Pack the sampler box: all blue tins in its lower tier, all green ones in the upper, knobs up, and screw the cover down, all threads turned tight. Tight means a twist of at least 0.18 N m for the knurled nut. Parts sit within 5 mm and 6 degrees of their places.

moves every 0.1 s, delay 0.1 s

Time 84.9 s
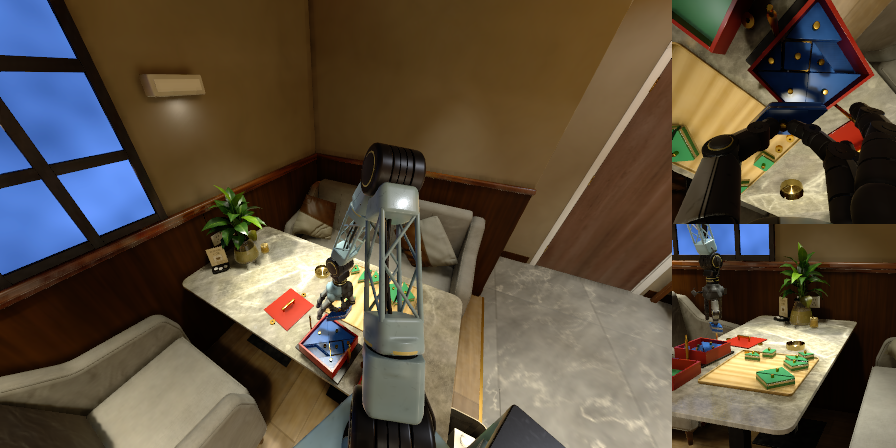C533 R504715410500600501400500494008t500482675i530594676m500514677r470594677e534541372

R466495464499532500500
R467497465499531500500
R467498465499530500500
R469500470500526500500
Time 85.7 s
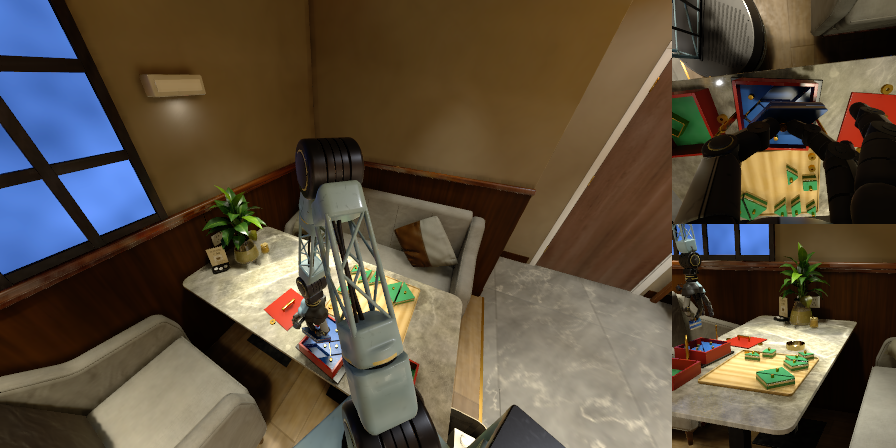C532 R481717386501600500422501563008t500482675i530594676m500514677r470594677e499535361

R498537499
R500527499
R500515499501500501500
R500507500
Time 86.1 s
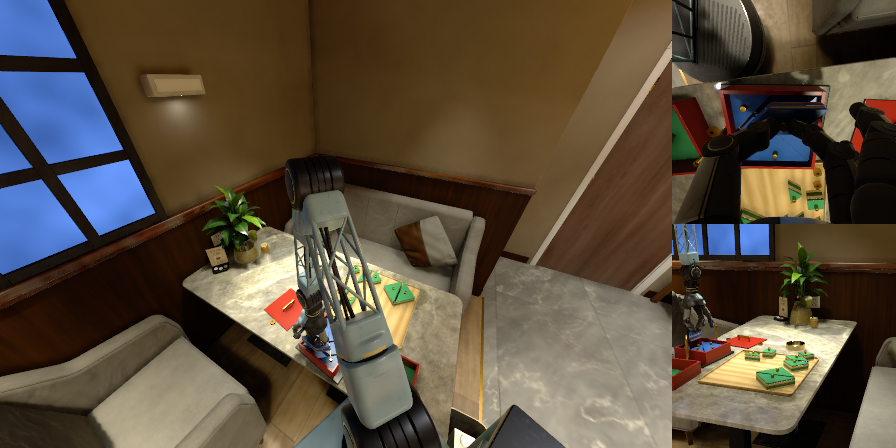C533 R480731385501600499422501563008t500482675i530594676m500514677r470594677e490546370

R500503500
hold
R500500500
hold
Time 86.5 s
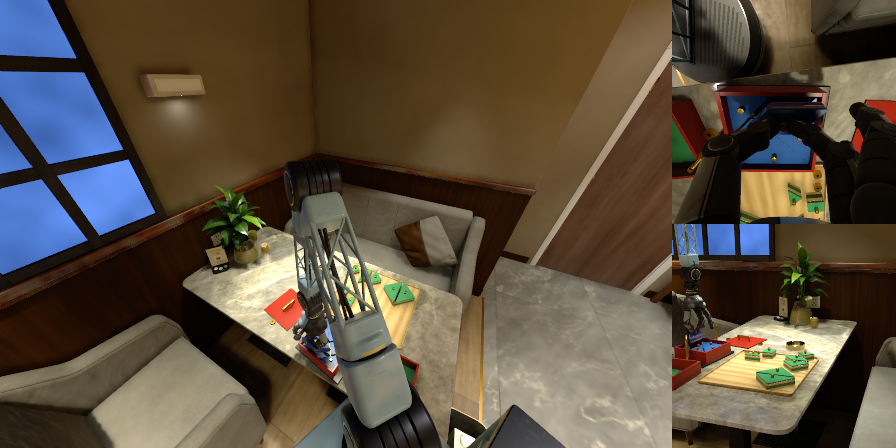C533 R480732385500600500422500563008t500482675i530594676m500514677r470594677e489548371

R501500500500501500500
R500500500
hold
R499501500
R499504500501500499500
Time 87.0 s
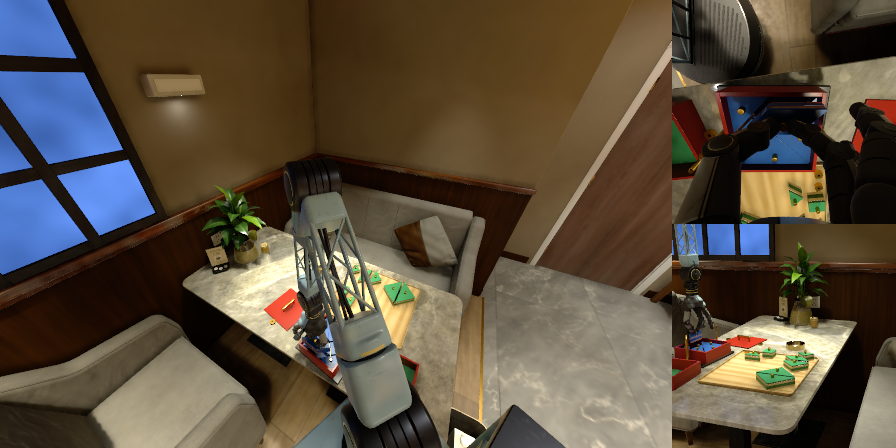C533 R480732385500600500423500564008t500482675i530594676m500514677r470594677e489548371

R500508500
R500511499
R500511499
R499509498
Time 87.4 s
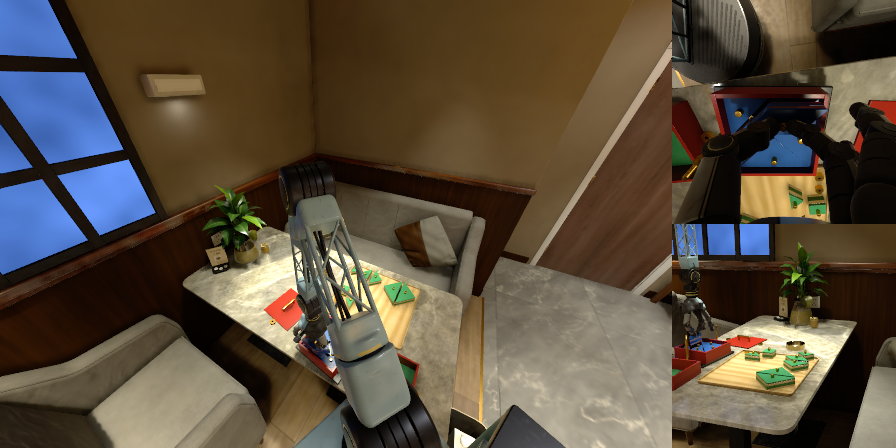C533 R480736385501600501423500564008t500482675i530594676m500514677r470594677e486551372

R498506498
R499504498
hold
R500501500
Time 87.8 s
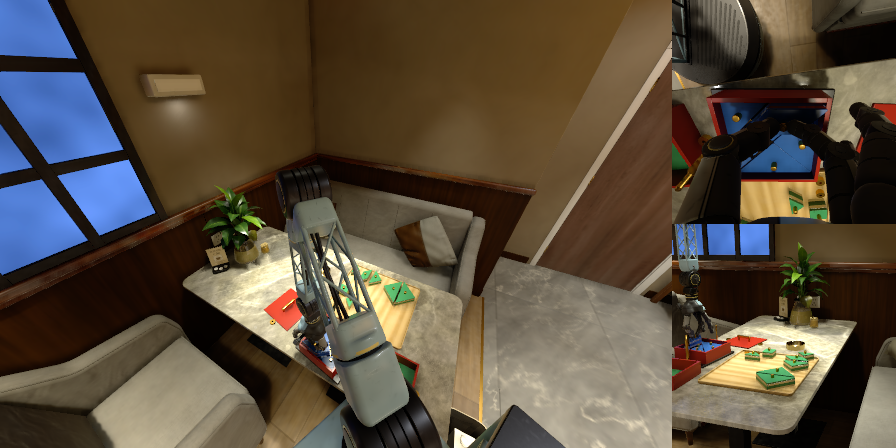C533 R480738384501600501423500564008t500482675i530594676m500514677r470594677e484554373

hold
hold
R500500500
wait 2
R500501500
R501501500
R501503500499500499500
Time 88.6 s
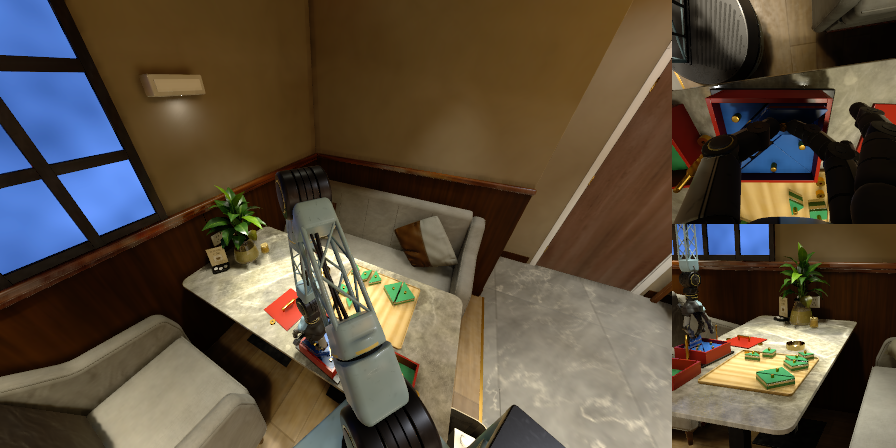C533 R480739384501600501423500564008t500482675i530594676m500514677r470594677e483554373

R501506500
R500509500500500500500
R499511501
R500513500
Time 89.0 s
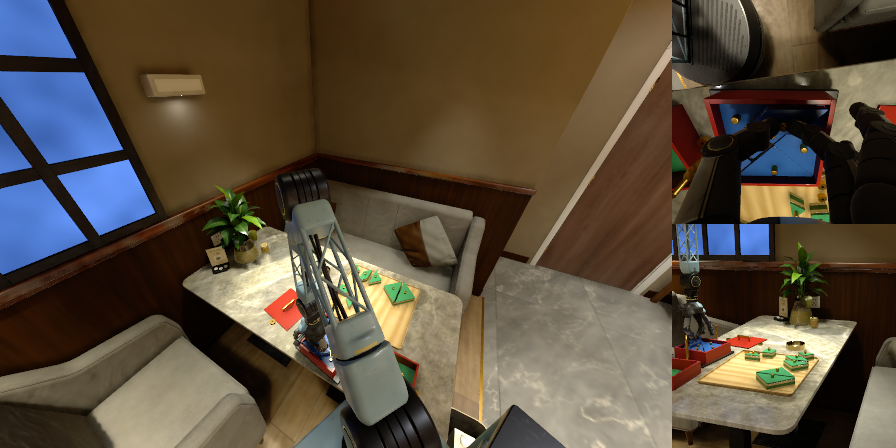C533 R480741384502600500423501564008t500482675i530594676m500514677r470594677e482557375

R500514500
R500512500
R500509500
R500505499m500489496
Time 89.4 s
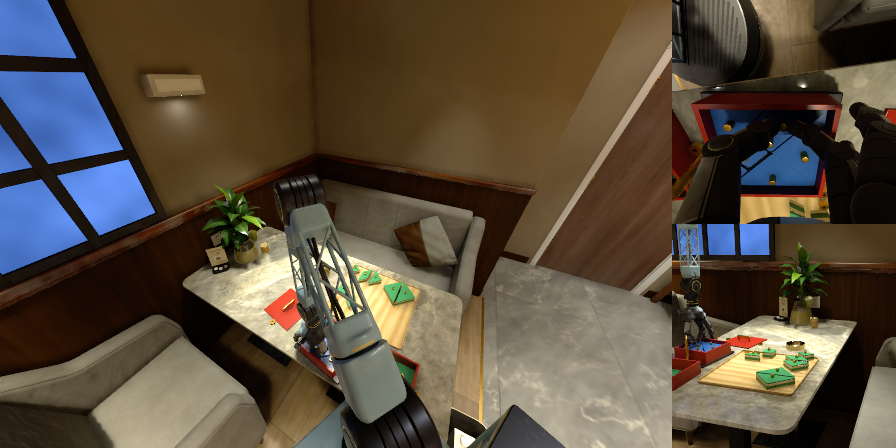C533 R480747384501600500423501564008t500482675i530594676m500514677r470594677e480562378

R500503499
hold
hold
Rt500506498m500491497
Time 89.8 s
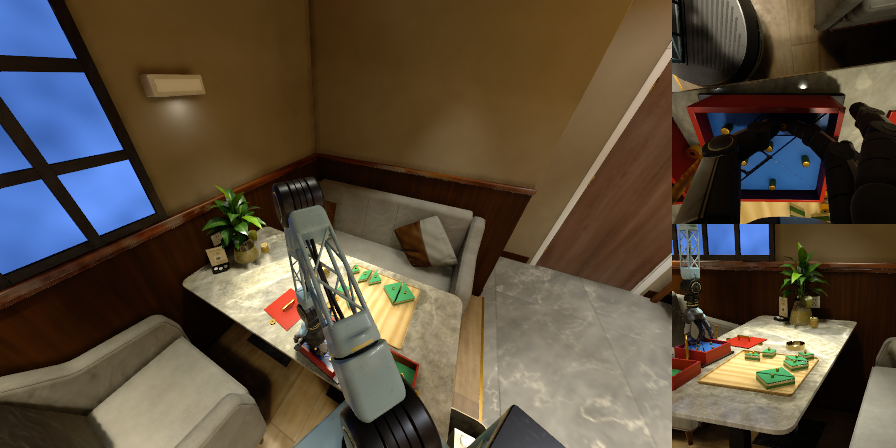C533 R480748384501600500423501564010t500482675i530594676m500515678r470594677e479563378

Rt500502499m500497499
Rt500499500m500501500
hold
R501500501t500499500m500501500
R501499501t500499500m500501500
R500497500t500498500i500504498m500502500r500504498
R499494500
R500492500i500507497r500507497
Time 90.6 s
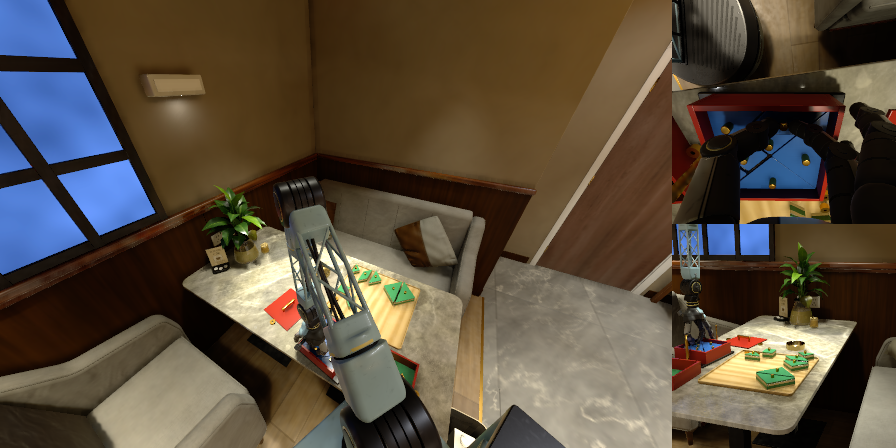C533 R480748384501600500423501564013t500480675i530595676m500517678r470595676e479563378

R500491500i500516491m500502500r500515491
R500494500i500519489r500518489
Rt500499501r500516489
Ri500511492r500513491
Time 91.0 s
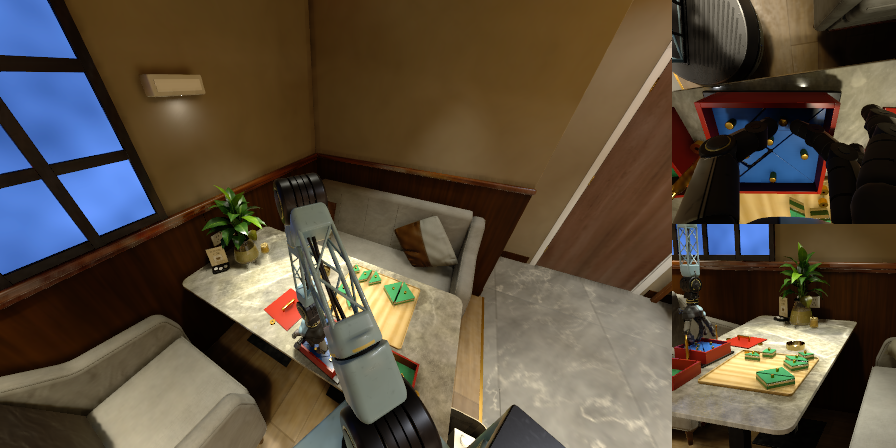C533 R480745384501600500423501564016t500479675i530610668m500519678r470609669e481560377

Ri500509493r500510493
Rr500506495
R500496500e500496501
R500488500i500502498r500502498e500488501
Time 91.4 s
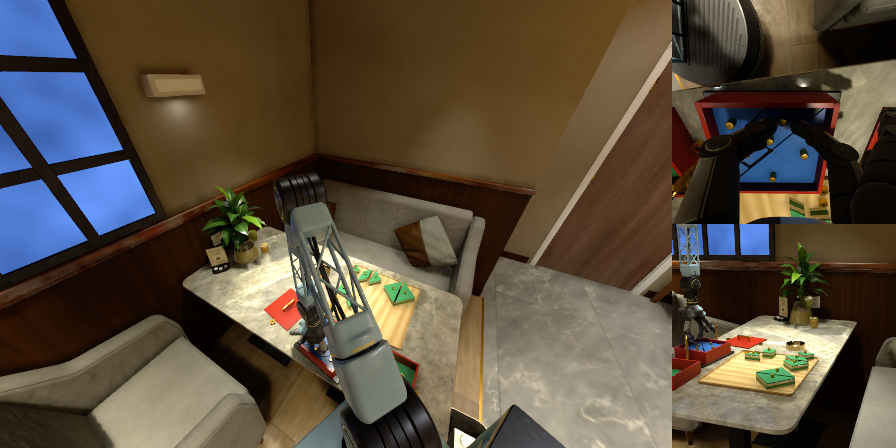C533 R480745384501600500423501564018t500478676i530623659m500519678r470623659e481560377

R500480500r500505496e500480500
R500474500e502475498
R500473500r500503497e502473497
R500475500e502475498
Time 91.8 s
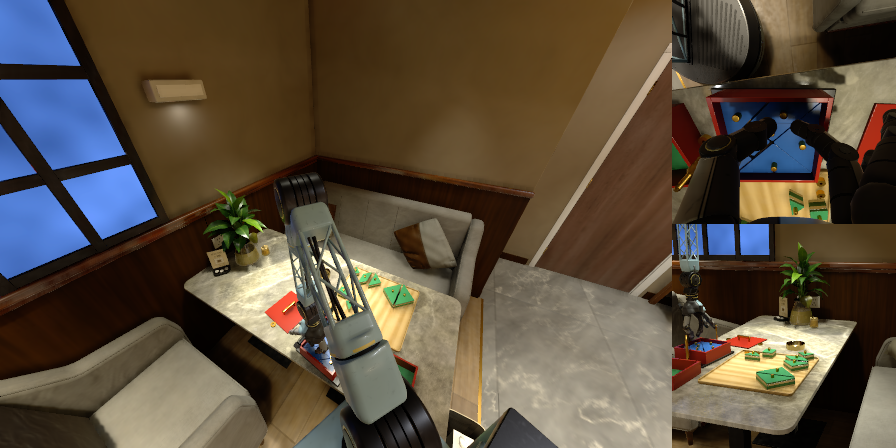C533 R480744384501600500423501564018t500478676i530624657m500519678r470624657e481559376

R500479500e500479500
R500481500e499481501
R500480500e499480501
R500480500e499481501
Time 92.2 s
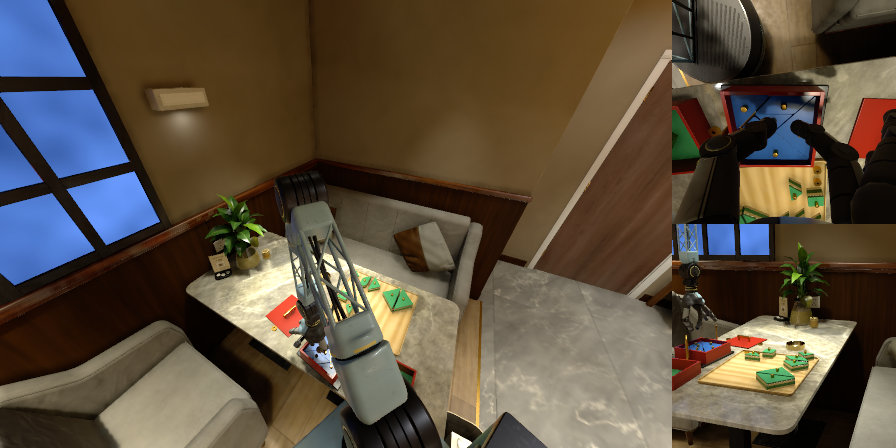C533 R480743384501600500423501564018t500478676i530625657m500519678r470625657e481559376

R500485500e497485503
hold
hold
hold
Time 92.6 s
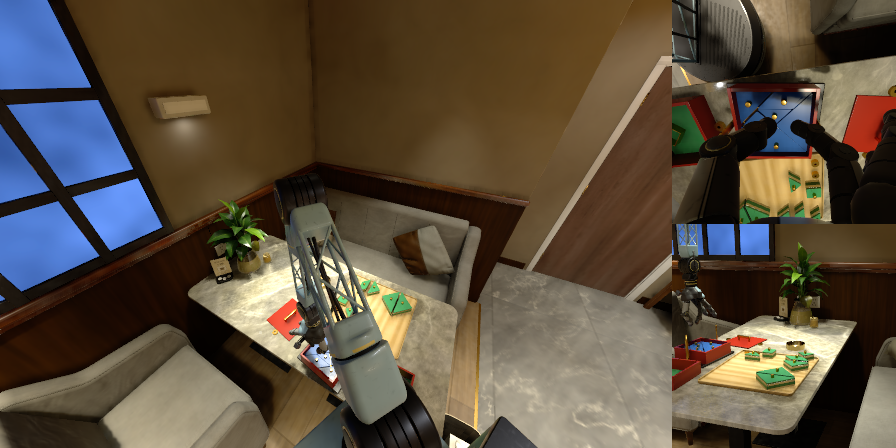C532 R480745385501600500423501564018t500478676i530625657m500519678r470625657e480560377

hold
hold
R506500498500503501500t500498500m500503501
R514499496500508501500t500497500m500504501
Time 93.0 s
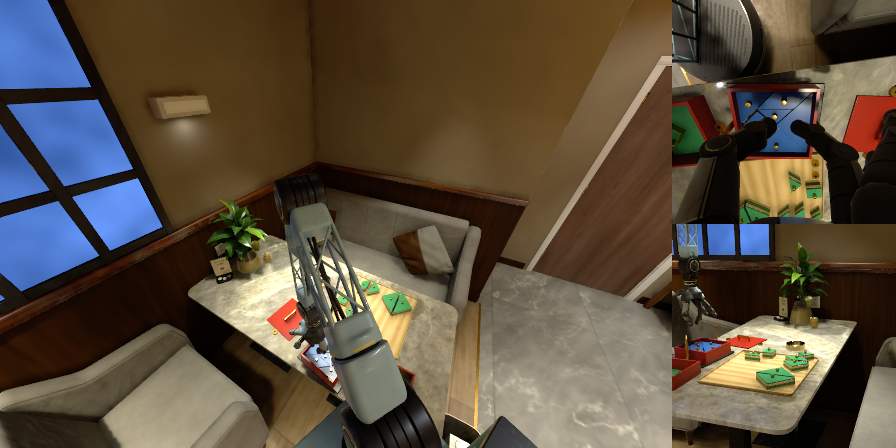C533 R480745384501600500423501564018t500478676i530625657m500519678r470625657e481560377

R527497492500515501500t500497500
R538496488500521500500m500502500
R550497484500527500500
R557497482500531500500
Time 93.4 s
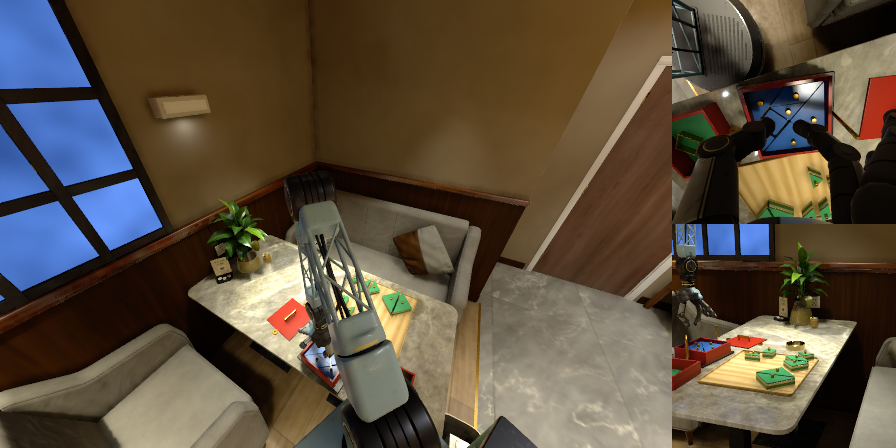C533 R490744381500600500437500578024t500475676i530625657m500523678r470625657e488559379

R560497481500532500500
R560496481500532500500e556499511
R556498483500530500500e557501510
R553501485500528500500e557504508
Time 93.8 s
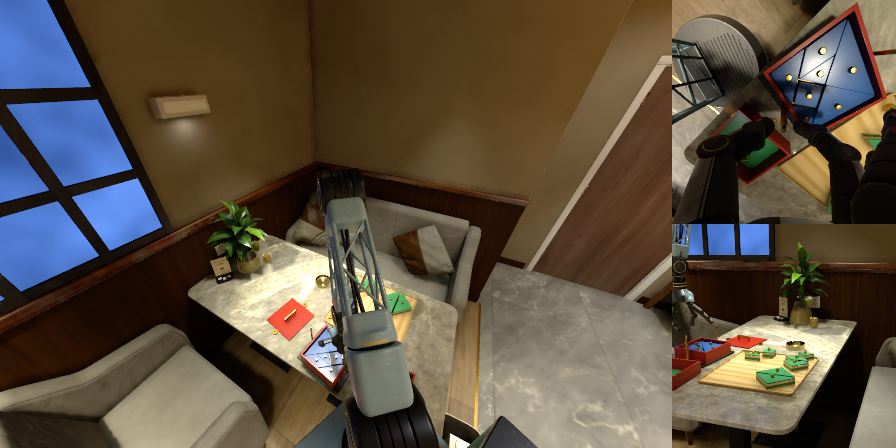C533 R514743374500600500478500597025t500475676i530625657m500523678r470625657e509559385

R555508486499529500500e554512510
R558515485499530500500e551520512
R556520485500529500500e553525512
R551521487500527500500
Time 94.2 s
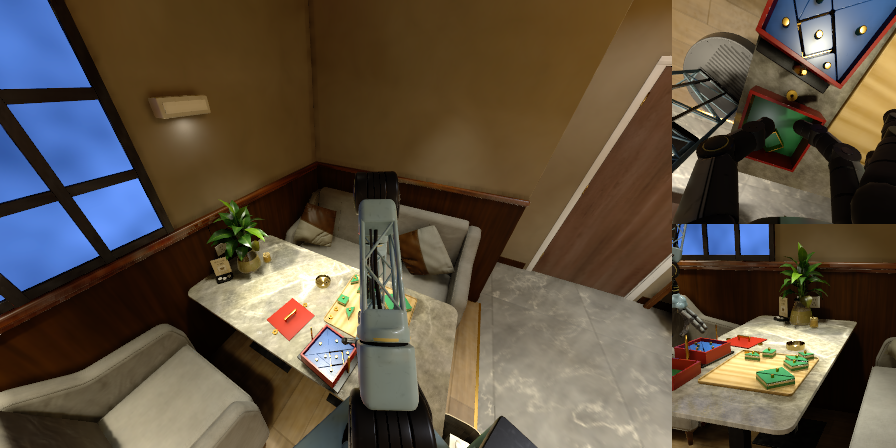C533 R537746369500600500520500598025t500475676i530625657m500523678r470625657e532563389

R537522490500520500500
R522523494500511499500
R508518497500504499500
R502510499
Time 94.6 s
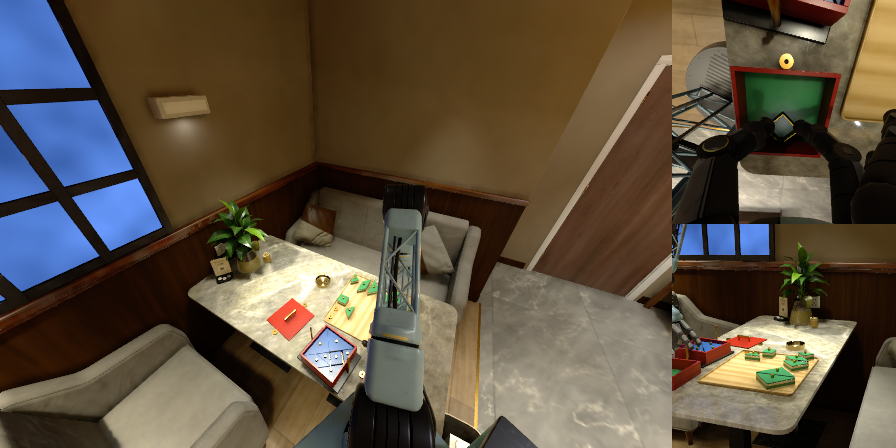C532 R553755365500600500548501588025t500475676i530625657m500523678r470625657e551574393

R501504499
R500503499
hold
hold
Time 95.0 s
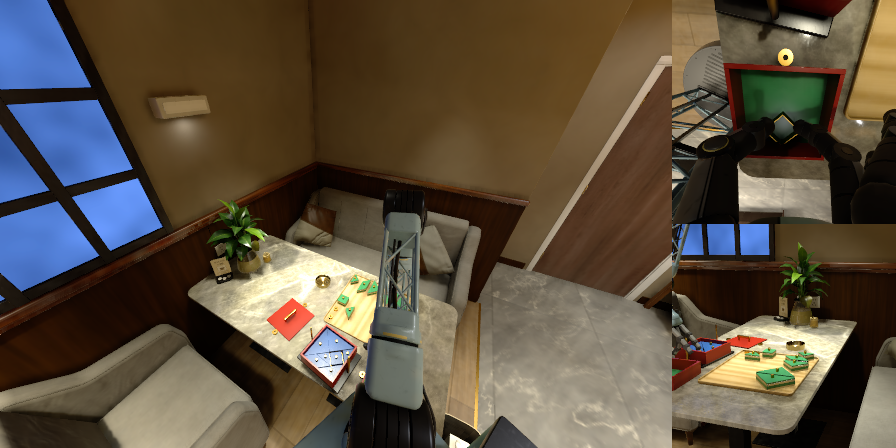C533 R554758364500600500548500588025t500475676i530625657m500523678r470625657e552577394

hold
hold
Rt500492503i500496504m500508503r500496504
Rt500473507i500486511m500528506r500486511
